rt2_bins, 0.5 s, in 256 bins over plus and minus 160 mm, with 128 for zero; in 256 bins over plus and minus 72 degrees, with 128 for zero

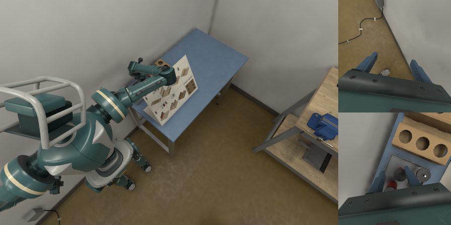R 277 -565 943, 21 -29 -93, -82 -57 0, 53. L 225 383 667, 26 22 -94, 76 -65 5, 90. Base. Camera -418 -126 1975, 29 -31 -90, -75 -66 -2

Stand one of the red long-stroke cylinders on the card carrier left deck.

0 117 130 104 128 128 128 133 128 128 128 128 128 128 46 128 128 128
